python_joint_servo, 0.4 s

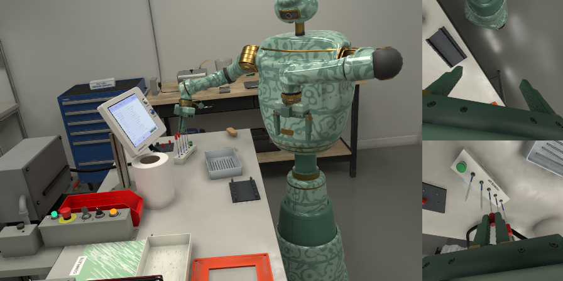R joints 128 129 -131 123 88 -87 35, 257 -529 153, 33 -5 -94, 14 99 0, 11. L joints 106 39 -103 130 -113 96 -121, 321 134 273, 0 0 -100, 0 100 0, 110. Torso joints 488. Base. Camera 1387 790 769, -66 -66 -37, -67 73 -11
right.servo_j([2.231, 2.248, -2.285, 2.141, 1.532, -1.513, 0.615])
right.gripper.move(0.011)
left.servo_j([1.854, 0.688, -1.794, 2.263, -1.968, 1.677, -2.104])
left.gripper.move(0.110)
torso.move(0.488)
base.move(0.000, 0.000, 0.000)

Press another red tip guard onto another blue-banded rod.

right.servo_j([2.232, 2.251, -2.299, 2.136, 1.518, -1.499, 0.609])
right.gripper.move(0.022)
